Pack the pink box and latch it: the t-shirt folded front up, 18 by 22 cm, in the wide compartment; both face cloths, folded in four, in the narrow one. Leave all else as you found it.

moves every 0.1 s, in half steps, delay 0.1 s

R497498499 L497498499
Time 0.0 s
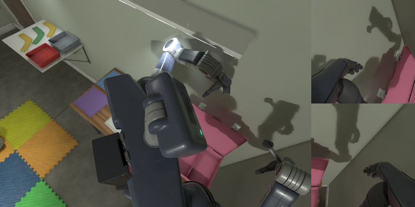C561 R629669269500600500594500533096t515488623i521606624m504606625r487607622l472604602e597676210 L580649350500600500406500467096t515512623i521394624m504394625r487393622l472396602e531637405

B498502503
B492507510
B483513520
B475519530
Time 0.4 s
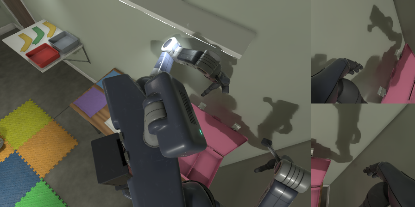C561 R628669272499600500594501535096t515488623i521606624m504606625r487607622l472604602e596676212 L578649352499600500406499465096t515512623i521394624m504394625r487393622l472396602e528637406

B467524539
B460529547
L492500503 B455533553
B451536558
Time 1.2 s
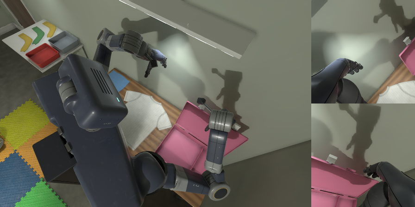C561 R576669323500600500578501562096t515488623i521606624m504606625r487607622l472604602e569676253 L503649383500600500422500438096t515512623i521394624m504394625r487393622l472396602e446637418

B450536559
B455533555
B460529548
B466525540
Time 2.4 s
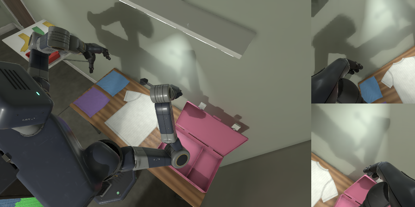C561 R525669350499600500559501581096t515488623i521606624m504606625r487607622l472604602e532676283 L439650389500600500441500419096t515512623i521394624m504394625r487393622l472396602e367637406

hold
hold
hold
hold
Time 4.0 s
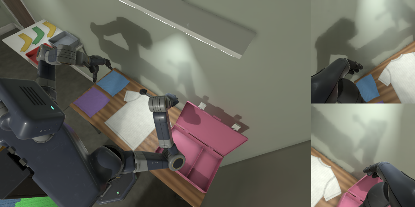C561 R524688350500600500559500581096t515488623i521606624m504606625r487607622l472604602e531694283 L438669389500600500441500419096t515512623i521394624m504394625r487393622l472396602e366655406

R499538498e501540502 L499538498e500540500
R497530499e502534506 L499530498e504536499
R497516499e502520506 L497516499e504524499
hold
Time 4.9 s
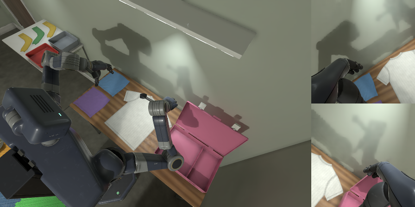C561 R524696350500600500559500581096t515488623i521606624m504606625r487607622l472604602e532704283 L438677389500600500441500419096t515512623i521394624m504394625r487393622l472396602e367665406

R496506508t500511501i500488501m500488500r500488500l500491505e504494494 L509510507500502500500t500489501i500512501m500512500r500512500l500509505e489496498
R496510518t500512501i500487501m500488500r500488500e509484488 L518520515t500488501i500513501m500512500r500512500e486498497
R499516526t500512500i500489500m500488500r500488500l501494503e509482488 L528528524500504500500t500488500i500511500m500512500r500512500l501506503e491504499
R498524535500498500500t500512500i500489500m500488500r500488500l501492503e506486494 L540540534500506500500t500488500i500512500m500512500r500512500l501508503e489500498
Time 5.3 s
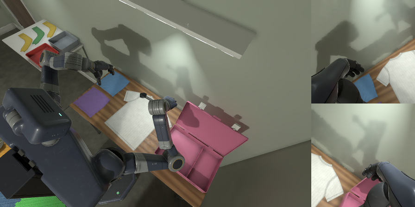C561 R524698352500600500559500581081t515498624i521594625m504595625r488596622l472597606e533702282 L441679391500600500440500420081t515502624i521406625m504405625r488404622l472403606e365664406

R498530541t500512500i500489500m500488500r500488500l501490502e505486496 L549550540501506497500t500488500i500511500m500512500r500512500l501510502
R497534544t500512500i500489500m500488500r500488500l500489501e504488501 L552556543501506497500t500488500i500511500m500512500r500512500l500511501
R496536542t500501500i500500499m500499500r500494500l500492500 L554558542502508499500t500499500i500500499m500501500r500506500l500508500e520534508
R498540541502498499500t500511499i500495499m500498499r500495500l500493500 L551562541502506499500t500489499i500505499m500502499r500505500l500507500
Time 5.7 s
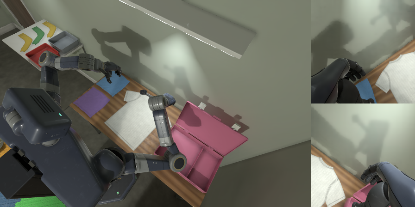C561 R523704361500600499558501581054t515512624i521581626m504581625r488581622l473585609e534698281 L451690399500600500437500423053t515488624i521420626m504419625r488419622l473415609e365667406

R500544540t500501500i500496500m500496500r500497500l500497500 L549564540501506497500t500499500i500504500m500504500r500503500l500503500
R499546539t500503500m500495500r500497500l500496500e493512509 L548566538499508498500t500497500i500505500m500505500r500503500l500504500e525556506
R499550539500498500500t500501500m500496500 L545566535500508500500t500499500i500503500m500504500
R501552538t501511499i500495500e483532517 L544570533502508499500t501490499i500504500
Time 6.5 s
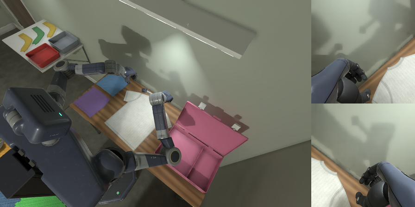C561 R524724378500600500556500583024t516532622i521568625m504574625r488575622l473577609e529708288 L471718416500600499429499430024t516468622i521432624m504426625r488425622l473423609e376685407

R506562530 L536578528502508499500i500497501
R506564528 L533580526501506497500
R508564527502500499500 L530582525499504498500e524536491
R507568525 L528582524t500501500
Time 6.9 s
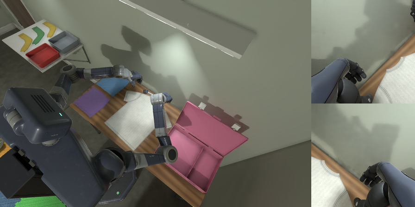C561 R526740386500600499556501583040t515520624i521575625m504574625r488575622l473577609e525713290 L480737423500600500425500434039t515480624i521426625m504426625r488425622l473423609e380694406

R508572523 L527582522
R508574521 L524582519
R507574519e484516508 L518580515502500499500e528532483
R507566514 L515570512
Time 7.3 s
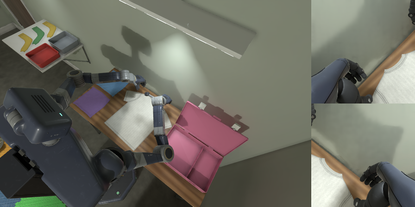C561 R528756392500600499555501583040t515519624i521575625m504575625r488575622l473577609e521719292 L486755429500600499424499435040t515481624i521426626m504425625r488425622l473423609e387701403

R506552511 L512556509
R504536505 L506538504
R503518503 L501520504
R500506500 L500508500
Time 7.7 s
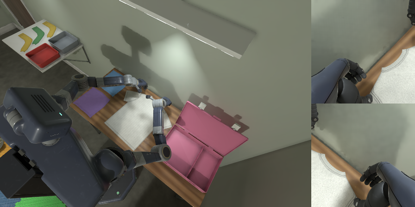C561 R530768395500600499556501583040t515519624i521575625m504575625r488575622l473577609e518721293 L489768431500600500424500435040t515481624i521426626m504426625r488425622l473423609e391706400

R497502499 L499502498
hold
hold
hold
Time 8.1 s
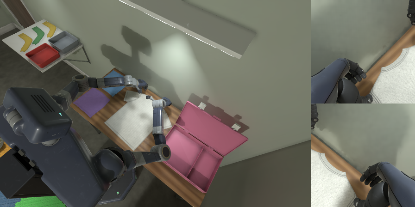C561 R530770395500600500556500583040t515519624i521575625m504575625r488575622l473577609e518722294 L489770431500600500424500435040t515481624i521426626m504426625r488425622l473423609e391707400

hold
R499496496
L497496497
hold
R497498499
hold
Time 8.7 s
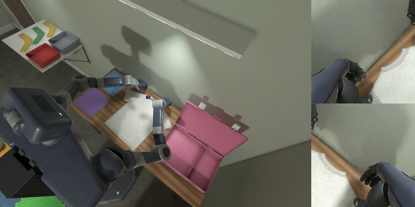C561 R529769395500600500556500583040t515519624i521575625m504575625r488575622l473577609e518722293 L489769431500600500424500435040t515481624i521426626m504426625r488425622l473423609e391707400

hold
R499500498 L497500499
R499504498 L497504499
R499510498 L499510498
R497514499 L499516498
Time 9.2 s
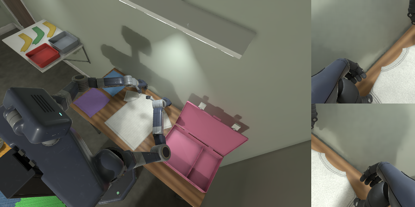C561 R530770395500600500556500583040t515519624i521575625m504575625r488575622l473577609e518722293 L489770431500600500424500435040t515481624i521426626m504426625r488425622l473423609e391707400

R497520499502500499500 L499520496501500497500
R499524498 L499526496e505506496
R501530496502500499500 L497530499
R499534496 L500532500
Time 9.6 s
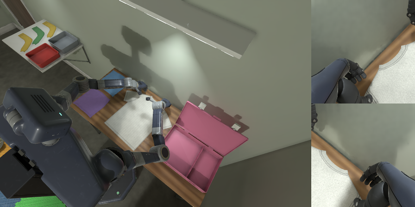C561 R530775395500600501556500583040t515519624i521575625m504575625r488575622l473577609e517724293 L489775431501600501424501435040t515481624i521426626m504426625r488425622l473423609e391709399

R499534498 L501534496502500499500
R499532498501500497500e495504504 L499532496
R499530498 L499530498
R499528498502500499500 L499528498501500497500
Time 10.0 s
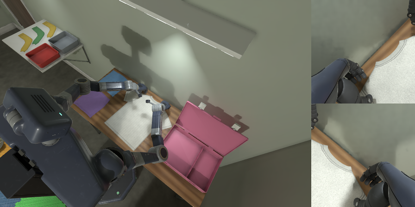C561 R530783395501600501555499583040t515519624i521575625m504575625r488575622l473577609e515726293 L489783431501600501424502435040t515481624i521426626m504426625r488425622l473423609e393712397

R499522498 L499522498
R499516496 L499516498
R497510499 L499510498
R497506499 L497506497
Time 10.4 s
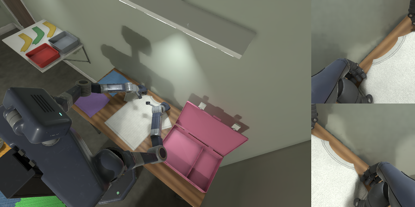C561 R530788394501600502555498583040t515519624i521575625m504575625r488575622l473577609e514727292 L489788431502600502424503435040t515481624i521426626m504426625r488425622l473423609e394714395

R499502498
hold
hold
R499500498 L499502498
R497502497 L497504497
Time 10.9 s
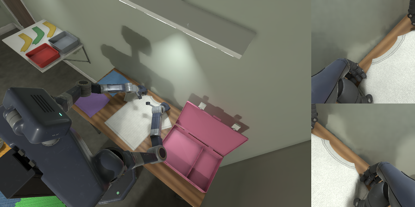C561 R530788394501600502555498583040t515519624i521575625m504575625r488575622l473577609e513728293 L489788431502600502424503435040t515480624i521426626m504426625r488425622l473423609e394715395

R497504497 L496504495
R499504496 L497506497
R499504496 Lt501502501
hold
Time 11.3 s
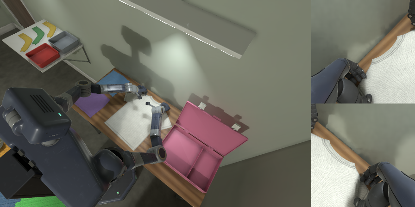C561 R530789394501600502555498583039t515520624i521575625m504575625r488575622l473577609e513728293 L489788431502600502424503435039t514479624i521426626m504426625r488425622l473423609e394715395

hold
Rt500498500
Rt500502500i500497500m500496500r500496500l500496500 Lt501497500i500505499m500504500r500504500l500504500
Rt500504500i500496500r500495500l500495500 Lt501496500i500506500r500505500l500505500
Ri500496500m500496500r500495500l500495500 Lt501495500m500504500r500505500l500505500
Ri500496500m500496500r500495500l500495500 Li500504500m500504500r500505500l500505500
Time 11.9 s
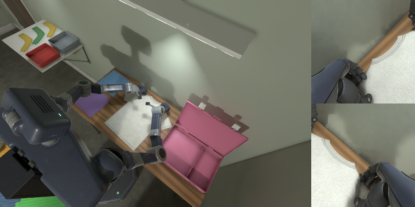C561 R529789394501600502555498583035t515522624i521572625m504571625r488571622l473573609e513728292 L489788431502600501424502435034t514479624i521430625m504429625r488429622l473427609e394715395

Rt500503500i500496500m500496500r500495500l500495500 Lt501495500i500506500m500504500r500505500l500505500
Rt500503500i500496500m500496500r500495500l500495500 Lt501495500m500504500r500505500l500505500
Rt500504500i500496500m500496500r500495500l500495500 Lt501494500i500505500m500504500r500505500l500505500
Ri500496500m500496500r500495500l500495500 Lt501494500i500506500m500504501r500505500l500505500
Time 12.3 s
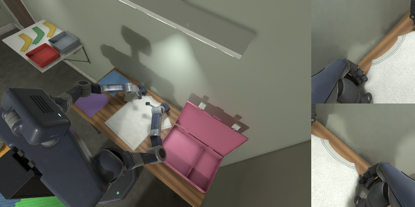C561 R529789394501600502555498583029t515523624i521567625m504567625r488566622l472567609e513728292 L489788431502600501424502435026t514476625i521436626m504433625r488435622l472433609e394715395

Rt500504500i500496500m500496500r500495500l500495500 Lt501494500i500506500m500504501r500505500l500505500
Rt500505500i500496500m500496500r500495500l500495500 Lt500493500i500506500m500505500r500505500l500505500
Ri500496500m500496500r500495500l500495500 Lt500493500i500506500m500506500r500505500l500505500
Rt500505500i500495500m500496500r500495500l500495500 L497508499t500493499i500506499m500506499r500505500l500505500
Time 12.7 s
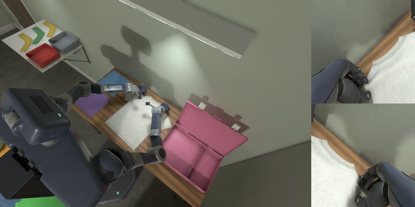C561 R529789394501600502555498583021t515526624i521563625m504562625r488560622l472561609e513728293 L489788431502600501424503435016t514471625i521443626m504439626r488441622l472439609e394715395

Rt500506500i500495500m500495500r500494500l500495500 Lt501492499i500507499m500506499r500505500l500505500
Rt500506500i500495500m500495500r500494500l500495500 Lt501492499i500506499m500506499r500505500l500505500
Rt500506500i500495500m500495500r500494500l500495500 Lm500505500r500506500l500505500
Rt500507500i500494500m500495500r500494500l500495500 Lt501499500i500505499m500504500r500506500l500505500
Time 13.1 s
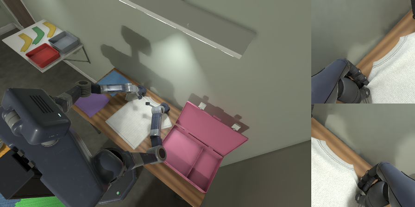C561 R529788394501600502555498583012t515530625i521558626m504556625r488553622l472555609e513728293 L489788430502600501424503435003t514465625i521449626m504446625r488447622l472445609e394715395

Rt500507500i500494500m500495500l501495500 Lm500505500r500506500l501505500
Rt500508499i500493499m500495500 Lm500505500
Rt500509499i500493499m500495500r500498499 Lm500505500
R499506498t500510499m500495500l500499500 Lt501494499m500501499l500501500
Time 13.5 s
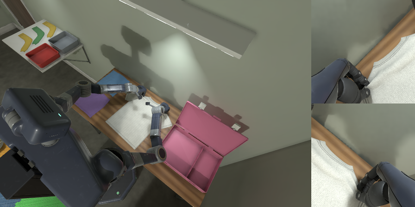C561 R529788394501600502555498583002t515534625i521551626m504551626r488548622l473550609e513728293 L489788431502600502424503435002t514467625i522451625m504450626r487453622l473450609e394715395

Rt501509498m500499499 Lt501489497i499505498m500501498
Rt501515496i499494498m500496498 Lt502485496i499507497m500502498
Rt502518494i499493497m500495497
hold
Ri499492497m501496498
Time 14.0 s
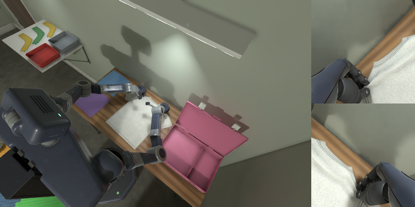C561 R529788394501600502555498583000t515536626i521550625m504549625r487547621l472549609e513728293 L489788431502600502424503435001t514465625i522450625m504449626r488453622l472451609e394715395

hold
Rt501516495
hold
Rt501517495
Rt503527490i498487495m500493497 Lt503477491i498513495m501506497
Rt504538482i497480491m501490495 Lt504466484i497519491m501510495
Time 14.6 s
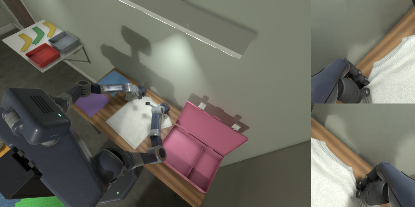C561 R529788394501600502555498583000t515536626i521550626m504549625r487547621l472549609e513728293 L489788431502600502424503435001t515465625i522450625m504449626r488453622l472451609e394715395

Rt505540479i498479489m501489494 Lt505464482i497521490
Lt505464482
Ri497480490 Lm501509495
hold
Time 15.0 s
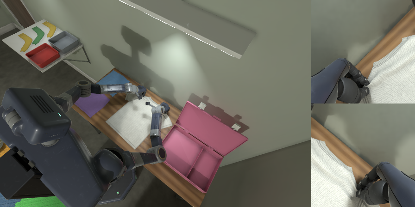C561 R529788394501600502555498583000t516538626i522550626m505549626r487547621l472549609e513728293 L489789431502600502424503435000t514462624i521450626m503450625r488453622l472451609e394715395

Lm502510495
hold
Rt504538480
hold
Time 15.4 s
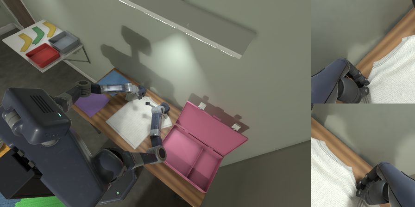C561 R529788394501600502555498583000t516539625i522551626m504549626r487547621l472549609e513728292 L489789431502600502424503435000t514462624i521450626m505450625r488453622l472451609e394715395

hold
R499502498 L497502499
R499498498 L497498499
R499488498 L497486499
R499474496 L497472499
R499458496 L499460498e494480513
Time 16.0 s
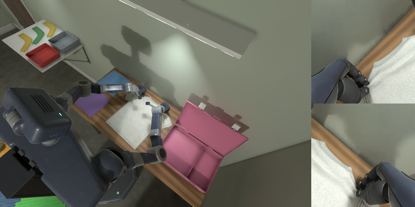C561 R529788394501600502555498583000t516539625i522551626m504548626r487547621l472549609e513728292 L489788431502600502424503435000t514462624i521450626m505450625r488453622l472451609e393715395

R499448498 L499450498
R497446499e518480502 L497444499
R497444499 L497444499
R499444498 L499444498
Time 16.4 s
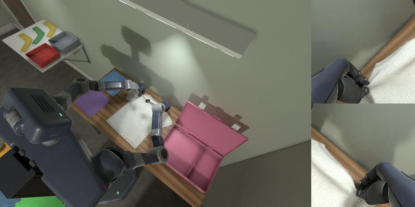C561 R529777394501600502556498583000t516539625i522551626m504549626r487547621l472549609e516725291 L489777431502600502424503435000t514462624i521450626m505450625r488454622l472451609e391711398

R499446498 L499446498
R499452498 L499452498
R500460500 L497460499e499478509
R500472500 L497472499
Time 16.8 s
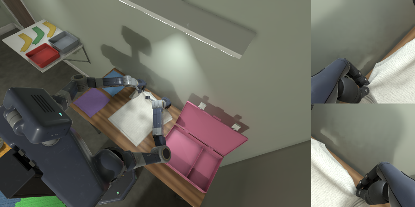C561 R529766394501600502556498583000t516539625i522551626m504549626r487547621l472549609e519722292 L489766431502600502424503435000t514462624i521450626m505450625r488454622l472451609e389707400

R497482499 L497482499
R497490499 L499490498
hold
hold
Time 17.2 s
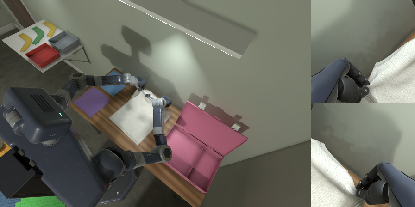C561 R529762394501600502556498583000t516539625i522551626m504548626r487547621l472549609e520720292 L489762431502600502424503435000t514462624i521450626m505450625r488454622l472451609e389704402

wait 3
R499494498502500499500 L497494499502500499500
R499486498503500497500 L497486499504500499500
R499474503505498496500 L496474501505500496500
R498462505506498494500e510488503 L495462504506498494500
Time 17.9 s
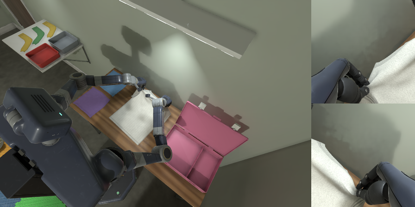C561 R529760394502600503555497583000t516539625i522551626m504549626r487547621l472549609e520720292 L489761431503600503424504435000t514462624i521450626m505450625r488454622l472451609e388704402

R496450508510498492500 L496450506510498492500t505465483
R497442510512498491500 L494440506512498491500e484480508
R498434511513498489500 L494434506514498491500i497522489
R500432511513498489500 L494432506514498491500
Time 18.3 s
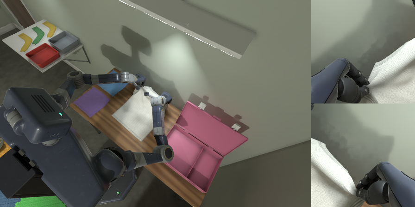C561 R529750397507599510554488584000t516539625i522551626m504549626r487547621l472549609e522718292 L488750432508599510425513435000t514462624i521450626m505450626r488454622l472451609e385701403

R499432509514498491500 L496432508513498489500
R499430509513498489500e513478506 L496432508513498489500e488480509
R500432511513498489500 L496432508514498491500
R500432511513496489500 L496432508514496491500
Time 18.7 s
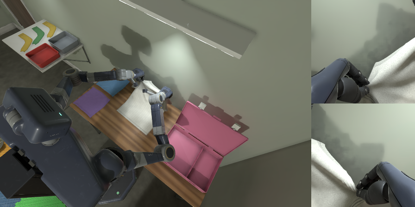C561 R530735400515597520551475582000t516539625i522551626m504549626r487547621l472549609e524715293 L488735435516597520428525435000t514461624i522449626m505450626r488454622l472451609e381697405

R499432509513496489500 L498432507513498489500
R499432509515498488500 L499432504513498489500e493480505
R501434508515500488500 L498432507515498488500
R501432508515498488500e509478507 L498432507515498488500
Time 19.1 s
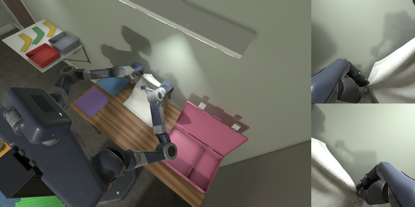C561 R530720403522593530547463580000t516539625i522551626m504549626r487547621l472549609e525711294 L488720437523593530432537437000t514461624i522449626m505450626r488454622l472451609e379693406

R498434507515498488500 L498434505515498488500
R500432506515498488500 L498432505515498488500e495484504
R501432508515498488500 L499434504515500488500
R501432508515498488500e505476509 L499432504515500488500
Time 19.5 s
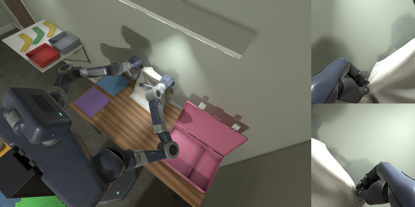C561 R531706405530586540542450576000t516539625i522551626m504549626r487547621l472549609e527707295 L488705439530586541437550441000t514461624i522449626m505450626r488454622l472451609e377690406

R501438508515500488500 L499436504515498488500
R503440508513500489500 L499438504513498489500
R500450506511498490500 L499448503511500490500
R501458504510498492500 L499460503510500492500e501488502
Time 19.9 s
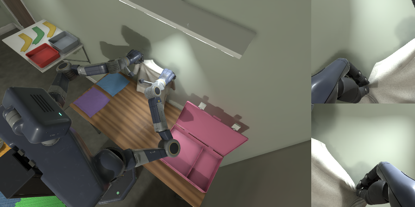C561 R532692408537579549536439571000t516539625i522551626m504549626r487547621l472549609e528703297 L488691441537579550442561446000t514461624i522449626m505450626r488454622l472451609e377687407

R501472502507500495500 L498474501507498495500
R502482499503500497500 L500482500503498497500
hold
R501496497502500499500
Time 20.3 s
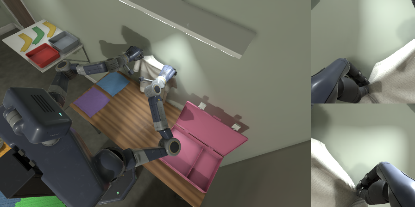C561 R532685409540575553533434568000t516540625i522551626m504549626r487547621l472549609e528701298 L489685442540574554445566449000t514461624i522449626m505450626r488454622l472451609e377686407

R499498498
hold
hold
hold
